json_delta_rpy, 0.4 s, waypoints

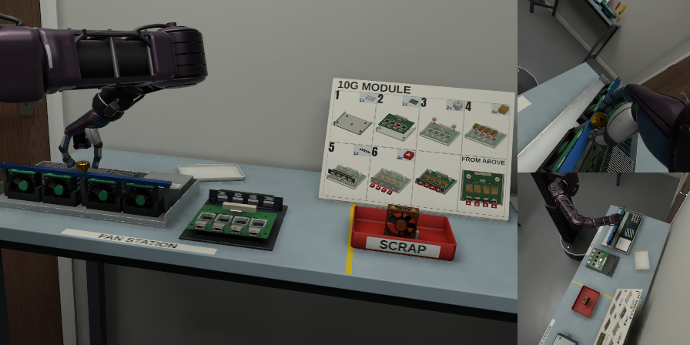R 500 -102 99, 0 -1 -100, -4 100 -1, 38, tips 13 14 104, 20 65 105, 6 65 105, -8 34 56, -18 33 50. Base. Camera -508 -593 447, 94 12 -31, 14 -99 5

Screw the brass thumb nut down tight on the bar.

{"arm": {"position": {"x": -0.3, "y": 2.0, "z": -0.1}, "rotation": {"roll": 0.5, "pitch": 0.0, "yaw": 40.1}, "grip": 0.37, "thumb": {"thumb_x": 0.0, "thumb_y": 3.0, "thumb_z": 0.0}, "index": {"index_x": 0.0, "index_y": -2.0, "index_z": 0.0}, "middle": {"middle_x": -1.0, "middle_y": -1.0, "middle_z": 0.0}, "ring": {"ring_x": -0.1, "ring_y": -0.3, "ring_z": -0.4}, "little": {"little_x": 0.2, "little_y": 0.1, "little_z": 0.0}}}
